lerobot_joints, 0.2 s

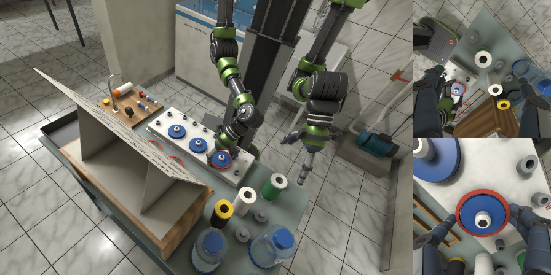R joints -45 17 70 -40 -82 -96, 481 84 57, 0 0 -100, -82 57 0, 91, tips 0 -54 145, 12 54 147, -12 54 147. L joints 9 2 124 -13 -88 -163, 487 311 254, 0 0 -100, 87 50 0, 126, tips 0 75 145, 12 -74 147, -12 -74 147. Torso joints 741. Base. Camera 971 207 750, -60 -25 -76, -51 85 12
{"right_j1.pos": -45.3, "right_j2.pos": 16.9, "right_j3.pos": 70.4, "right_j4.pos": -39.7, "right_j5.pos": -81.6, "right_j6.pos": -95.6, "right_grip.pos": 72, "right_thumb_x.pos": 0.0, "right_thumb_y.pos": -53.8, "right_thumb_z.pos": 145.2, "right_index_x.pos": 11.5, "right_index_y.pos": 54.3, "right_index_z.pos": 146.7, "right_middle_x.pos": -11.5, "right_middle_y.pos": 54.2, "right_middle_z.pos": 146.8, "left_j1.pos": 8.9, "left_j2.pos": 1.6, "left_j3.pos": 124.2, "left_j4.pos": -13.2, "left_j5.pos": -87.8, "left_j6.pos": -163.0, "left_grip.pos": 100, "left_thumb_x.pos": 0.0, "left_thumb_y.pos": 75.2, "left_thumb_z.pos": 145.4, "left_index_x.pos": 11.5, "left_index_y.pos": -74.1, "left_index_z.pos": 146.5, "left_middle_x.pos": -11.5, "left_middle_y.pos": -74.1, "left_middle_z.pos": 146.5, "t1.pos": 740.8, "forward.pos": 0.0, "left.pos": 0.0, "turn_left.pos": 0.0}

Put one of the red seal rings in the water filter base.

{"right_j1.pos": -45.3, "right_j2.pos": 16.9, "right_j3.pos": 70.4, "right_j4.pos": -39.7, "right_j5.pos": -81.6, "right_j6.pos": -95.6, "right_grip.pos": 77, "right_thumb_x.pos": 0.0, "right_thumb_y.pos": -57.8, "right_thumb_z.pos": 145.2, "right_index_x.pos": 11.5, "right_index_y.pos": 58.3, "right_index_z.pos": 146.8, "right_middle_x.pos": -11.5, "right_middle_y.pos": 58.2, "right_middle_z.pos": 146.8, "left_j1.pos": 8.9, "left_j2.pos": 1.6, "left_j3.pos": 124.2, "left_j4.pos": -13.2, "left_j5.pos": -87.8, "left_j6.pos": -163.0, "left_grip.pos": 100, "left_thumb_x.pos": 0.0, "left_thumb_y.pos": 75.2, "left_thumb_z.pos": 145.4, "left_index_x.pos": 11.5, "left_index_y.pos": -74.1, "left_index_z.pos": 146.5, "left_middle_x.pos": -11.5, "left_middle_y.pos": -74.1, "left_middle_z.pos": 146.5, "t1.pos": 740.8, "forward.pos": 0.3, "left.pos": 0.0, "turn_left.pos": 0.0}
